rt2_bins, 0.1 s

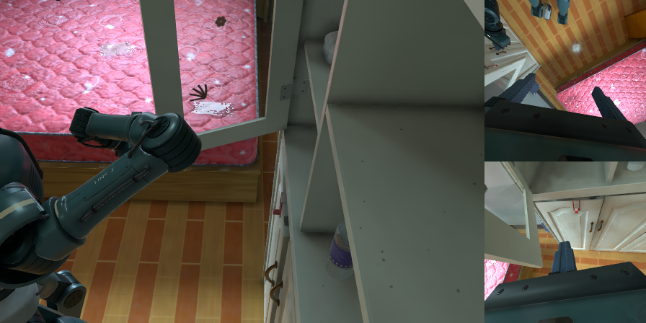R 422 -116 118, 67 -38 -64, -50 -87 -1, 0. L 386 229 443, 0 0 -100, 0 100 0, 110. Camera -11 -801 932, 50 48 -72, 71 -70 3

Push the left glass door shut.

0 128 147 129 128 127 125 255 128 128 128 128 128 128 0
